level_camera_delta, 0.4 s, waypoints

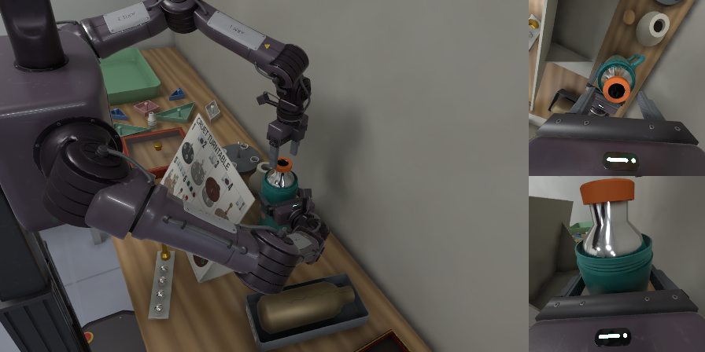R 102 776 849, -38 17 91, 92 0 39, 103. L 103 641 848, 0 100 0, 67 0 74, 76. Base. Camera 1697, 5 64 76, 100 -8 0

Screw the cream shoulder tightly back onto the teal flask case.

R500500500500500500490 L490483558500483500508 B500500500
